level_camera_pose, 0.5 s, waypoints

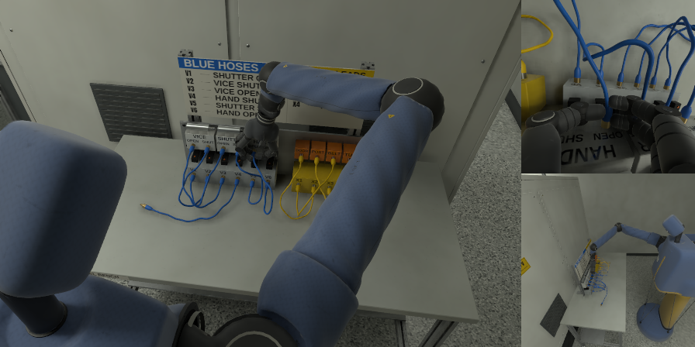R -26 928 1015, -23 97 9, -97 -24 5, 4, tips 0 -15 157, 15 9 162, -15 13 161. Base. Camera 1073, 0 71 71, 100 0 0
R494732504477597509403476505004t500500500i500500500m500500500 B500500500

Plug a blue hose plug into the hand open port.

R493732503477597508403476505023t500492501i500514498m500508499
